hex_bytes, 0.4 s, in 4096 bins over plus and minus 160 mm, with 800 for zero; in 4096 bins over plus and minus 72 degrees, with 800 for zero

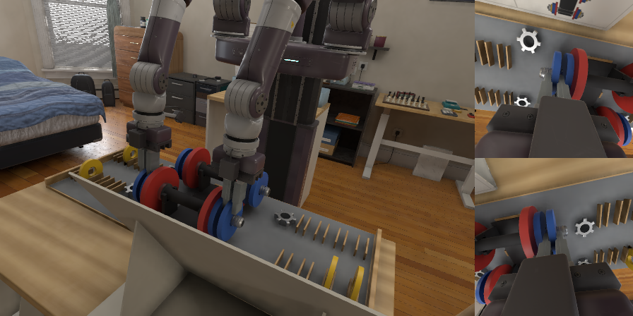R -185 344 605, -3 100 -6, -88 0 47, 12. L 20 343 495, -3 100 -6, -88 0 47, 12. Base. Camera 455, 4 43 90, 100 -9 0

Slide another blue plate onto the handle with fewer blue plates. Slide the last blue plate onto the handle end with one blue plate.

7FA7EB8137FE7FC7FFB6B7F87FF818800800800B6F800800800
